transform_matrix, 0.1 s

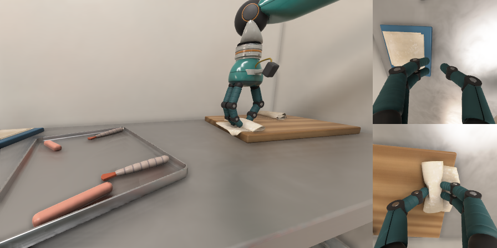R 498 -285 888, 0 0 -100, -5 100 0, 22, tips 0 -21 145, 12 18 146, -12 19 146. L 507 311 935, 21 0 -98, -98 1 -21, 21, tips 0 20 145, 12 -19 147, -12 -18 147. Base. Head -18 12. Camera 184 -29 958, 93 -30 -21, -31 -95 0
right matrix: -0.999 -0.049 0.005 0.498 -0.049 0.999 0.002 -0.285 -0.005 0.001 -1.000 0.888; gripper: 0.022; thumb: 0.000 -0.021 0.145; index: 0.012 0.018 0.146; middle: -0.012 0.019 0.146
left matrix: -0.014 -0.978 0.208 0.507 -1.000 0.013 -0.005 0.311 0.002 -0.208 -0.978 0.935; gripper: 0.021; thumb: 0.000 0.020 0.145; index: 0.012 -0.019 0.147; middle: -0.012 -0.018 0.147
base: 0.000 0.000 0.000
head: -0.313 0.209

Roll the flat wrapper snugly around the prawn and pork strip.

right matrix: -0.998 -0.068 0.004 0.498 -0.068 0.998 0.001 -0.283 -0.004 0.001 -1.000 0.888; gripper: 0.019; thumb: 0.000 -0.019 0.144; middle: -0.012 0.017 0.146
left thumb: 0.000 0.019 0.146
